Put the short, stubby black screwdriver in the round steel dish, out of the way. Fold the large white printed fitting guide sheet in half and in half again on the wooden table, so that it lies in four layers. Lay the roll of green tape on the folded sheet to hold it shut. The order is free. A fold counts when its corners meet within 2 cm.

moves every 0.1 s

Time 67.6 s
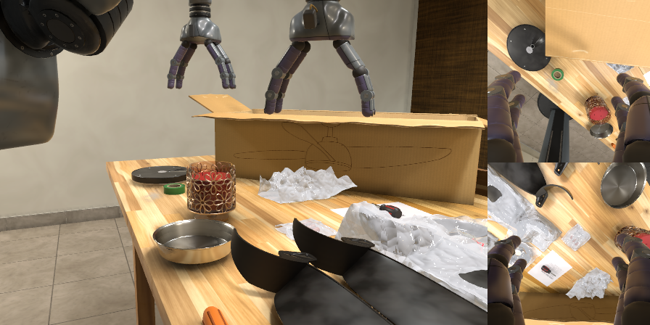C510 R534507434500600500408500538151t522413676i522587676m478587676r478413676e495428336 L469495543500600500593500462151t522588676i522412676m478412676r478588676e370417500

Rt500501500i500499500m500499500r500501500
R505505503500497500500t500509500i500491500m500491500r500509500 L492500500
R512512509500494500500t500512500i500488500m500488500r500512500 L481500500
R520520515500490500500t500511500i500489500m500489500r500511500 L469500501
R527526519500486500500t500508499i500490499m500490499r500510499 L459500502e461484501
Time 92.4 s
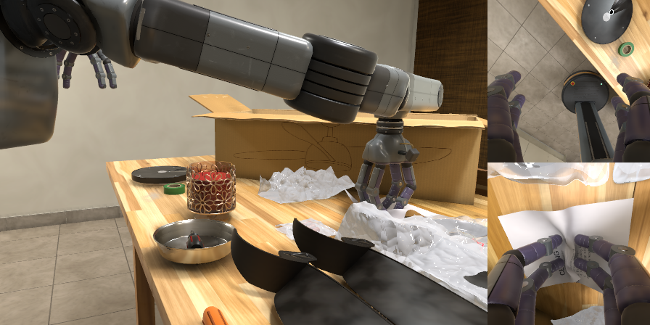C510 R584568481500600501406500467018t522481675i522518675m478518675r478483675e529495390 L384495543500600500593500462151t522588676i522412676m478412676r478588676e286428497

R500500500
hold
hold
hold
hold
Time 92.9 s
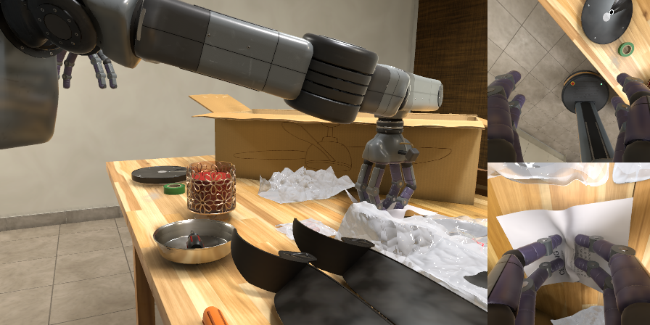C510 R584568481500600500406500467019t522481676i522519676m478518675r478482675e529495390 L384495543500600500593500462151t522588676i522412676m478412676r478588676e286428497

R500502500t500499500i500501500m500501500r500498500
Rt500495500i500505500m500505500r500494500
R500503499t500491500i500508500m500509500r500491500
Rt500491501i500509501m500509501r500491501
R500502500t500492501i500509501m500510501r500493501
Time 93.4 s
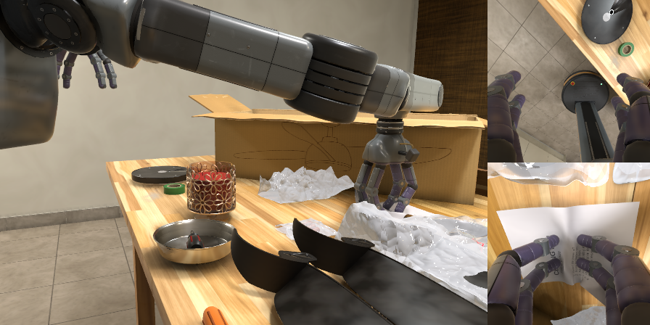C510 R584569481500600500406500467029t522475675i522524675m478523675r478475675e529495390 L384495543500600500593500462151t522588676i522412676m478412676r478588676e286428497

Rt500493501i500508501m500509501r500495501
Ri500507501m500508501r500496501
Ri500506501m500507501r500495500
Rt500496500i500508501m500509501r500493500
hold
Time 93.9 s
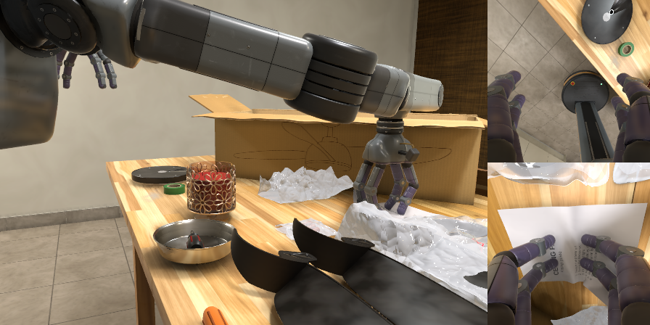C510 R584568481500600500406500467041t522469676i522530675m478529675r478470675e529495390 L384495543500600500593500462151t522588676i522412676m478412676r478588676e286428497

Rt500492500i500511501m500513501r500490501
Rt500497500m500510501
Rt500496500i500512501m500513501r500490500
Rt500499500i500510501r500491500
Rt500496500i500512500m500513500r500489500
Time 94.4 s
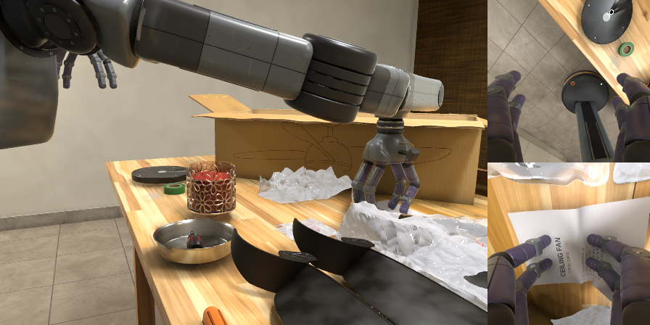C510 R584568481500600500406500467058t522463676i522540676m478541676r478459676e529495391 L384495543500600500593500462151t522588676i522412676m478412676r478588676e286428497

Rm500509500r500498500
Rt500495500i500510500m500509500
R500502500t500497500
Ri500504500m500505500
Ri500501500m500502500
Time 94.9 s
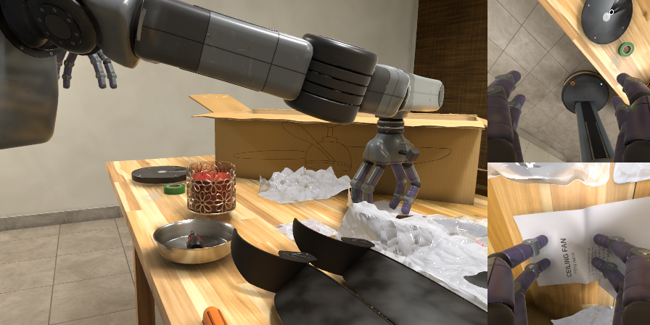C510 R584568481500600500406500467073t522458676i522550676m478550676r478457676e529495391 L384495543500600500593500462151t522588676i522412676m478412676r478588676e286428497

R499500499t500502500r500503500
R499497499t500507499i500490500m500490500r500510499
R500493500t500512498i500482498m500481498r500517497
R500491500t500513497i500479497m500478497r500519496
R500491500t500513498i500481497m500481497r500517497
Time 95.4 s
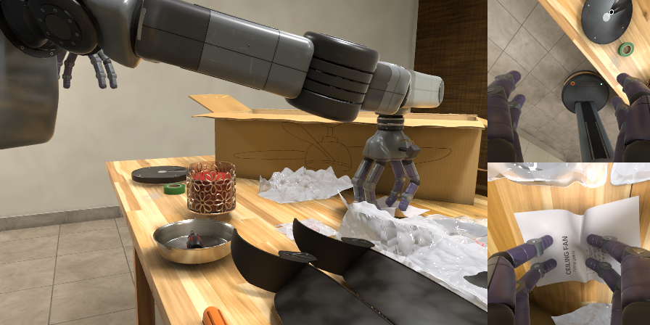C510 R584566481500600501406500467048t522468674i522535674m478536674r478472673e529494390 L384495543500600500593500462151t522588676i522412676m478412676r478588676e286428497

R500493500t500512498i500486497m500485497r500513497
Rt500509499i500491499m500490499r500509499
R500499500t500490503i500508503m500508503r500485504
Ri500511504m500511504r500483505
hold
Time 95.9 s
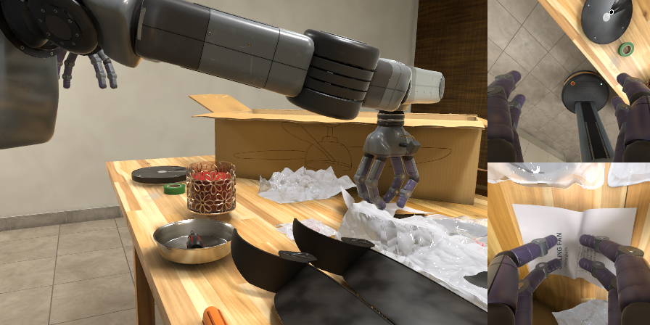C510 R584564481500600500406500467040t522470675i522529675m478529675r478473675e530494390 L384495543500600500593500462151t522588676i522412676m478412676r478588676e286428497

hold
hold
R497498500500502500500t500501500i500500501m500499500r500501500
R494496499500503500500i500499500m500499500r500501500
R493497499500504500500i500499500
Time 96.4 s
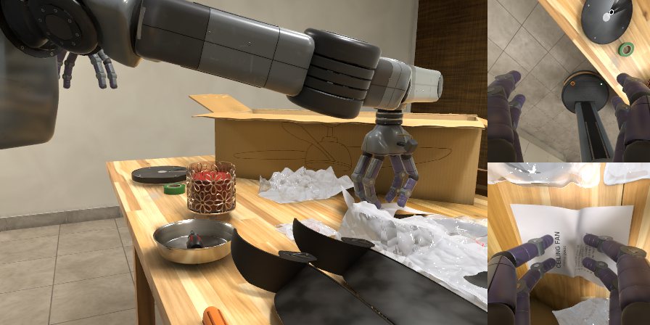C510 R583563481500600500405500469047t522467676i522533676m478533676r478468676e530493389 L384495543500600500593500462151t522588676i522412676m478412676r478588676e286428497

R494501499500504500500
R496505499
R499508500
R500509500
R500509500
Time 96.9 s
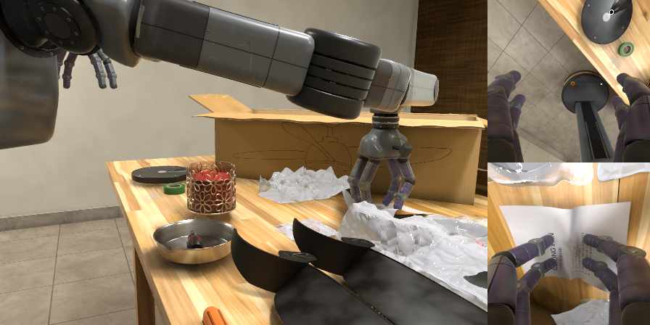C510 R581566481500600500404500472046t522467676i522533676m478532676r478468676e530494388 L384495543500600500593500462151t522588676i522412676m478412676r478588676e286428497

R500507500
R500504500
R500503500
R500503500r500499500
hold
